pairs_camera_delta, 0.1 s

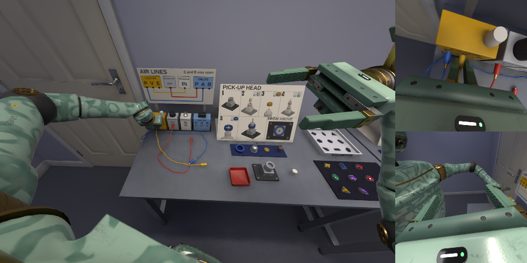R 158 -60 226, -99 10 -1, -8 -78 62, 110. L -233 -31 751, 2 25 97, 100 1 -2, 12. Base. Camera 572, 0 -70 -71

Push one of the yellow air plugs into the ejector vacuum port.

R: position x=+0 y=+0 z=+0 | L: position x=+1 y=+1 z=-1 rotation rx=-0.1 ry=+0.2 rz=+0.0 grip=-12
